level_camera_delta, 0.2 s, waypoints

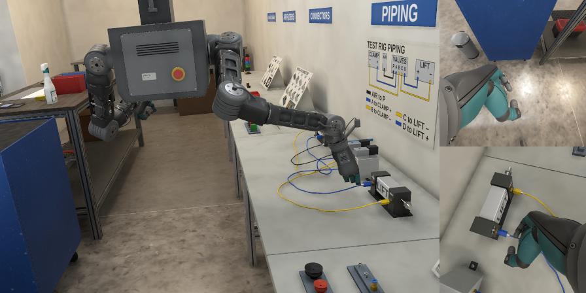R 433 570 1295, 38 73 57, 4 60 -80, 13, tips 18 27 106, 17 67 108, 6 43 74, -10 40 66. L -407 457 2004, 28 80 53, 84 -47 26, 13, tips 17 -27 106, 17 -67 108, 6 -44 74, -10 -41 66. Base. Camera 1447, -3 31 95, 100 9 0

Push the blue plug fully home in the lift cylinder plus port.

R499511489500501500500i500500500m500500500r500500500 L500500500500500500501t500500500i501500500m500500500r500500500 B500500500
